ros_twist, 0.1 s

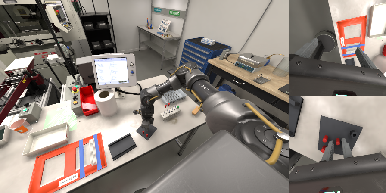R 462 -262 34, 0 0 -100, 73 -68 0, 24. L 421 402 348, 1 -1 -100, 87 -50 1, 110. Base. Camera 121 -43 722, 62 -37 -69, -51 -86 0

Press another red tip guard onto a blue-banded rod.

right_twist: {linear: {x: -0.001, y: 0.005, z: -0.015}, angular: {x: 0.00, y: 0.00, z: 0.00}}
right_gripper: {position: 0.024}
left_twist: {linear: {x: 0.000, y: 0.000, z: 0.000}, angular: {x: 0.00, y: 0.00, z: 0.00}}
left_gripper: {position: 0.110}
cmd_vel: {linear: {x: 0.000, y: 0.000}, angular: {z: 0.00}}
